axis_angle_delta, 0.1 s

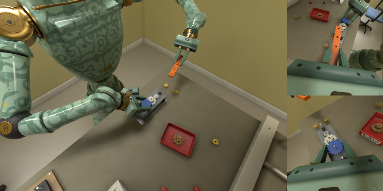R 467 -26 72, 31 71 -64, 92 -40 0, 50. L 453 233 146, 19 -74 -65, -97 -24 0, 21. Base. Camera 676 -265 588, -39 42 -82, 73 68 0

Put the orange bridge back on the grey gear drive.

right position: -0.1 0.0 -0.7; rotation: -0.84 -0.15 -0.51 0.1; gripper: 4.0
left position: 0.0 0.0 0.0; gripper: 1.5
base: 0.0 0.0 0.0
